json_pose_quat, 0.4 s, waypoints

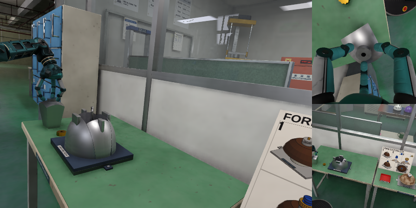R 375 325 144, 0 1 -100, -88 48 1, 52, tips 0 -34 152, 30 17 152, -30 17 152. Base. Camera 559 -705 334, 31 93 -18, 95 -30 11
{"arm": {"position": [0.375, 0.325, 0.144], "rotation": [0.000, 0.509, -0.861, -0.004], "gripper": 0.052, "thumb": [0.000, -0.034, 0.152], "index": [0.030, 0.017, 0.152], "middle": [-0.030, 0.017, 0.152]}, "base": [0.000, 0.000, 0.000]}

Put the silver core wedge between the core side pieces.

{"arm": {"position": [0.376, 0.325, 0.143], "rotation": [0.001, 0.509, -0.861, -0.004], "gripper": 0.049, "thumb": [0.000, -0.032, 0.152], "index": [0.028, 0.016, 0.152], "middle": [-0.028, 0.016, 0.152]}}
